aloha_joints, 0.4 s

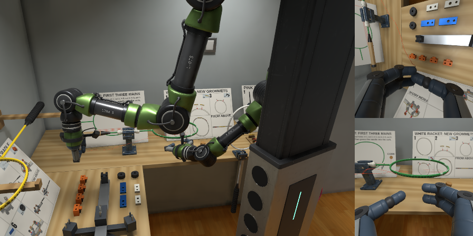R joints -71 9 40 -108 -49 -134, 414 98 911, 92 -30 -24, -28 -95 10, 29, tips 0 -23 130, 12 22 131, -12 22 131. L joints 55 5 95 -11 -103 -78, 364 547 1010, 45 -17 -88, -82 32 -48, 0, tips 0 4 129, 12 -4 131, -12 -4 131. Torso joints 844. Base. Camera -555 660 1561, 79 -45 -42, -49 -87 3
[0.956, 0.092, 1.663, -0.196, -1.792, -1.367, 0.00, 0.000, 0.004, 0.129, 0.012, -0.004, 0.131, -0.012, -0.004, 0.131, -1.246, 0.161, 0.705, -1.886, -0.860, -2.332, 0.23, 0.000, -0.023, 0.130, 0.012, 0.022, 0.131, -0.012, 0.022, 0.131, 0.844, 0.000, 0.000, 0.000]

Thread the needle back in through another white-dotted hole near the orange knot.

[0.951, 0.088, 1.664, -0.187, -1.791, -1.369, 0.00, 0.000, 0.001, 0.127, 0.012, -0.001, 0.129, -0.012, -0.001, 0.129, -1.246, 0.161, 0.705, -1.886, -0.859, -2.333, 0.23, 0.000, -0.024, 0.129, 0.012, 0.022, 0.130, -0.012, 0.022, 0.130, 0.844, 0.000, 0.000, 0.000]
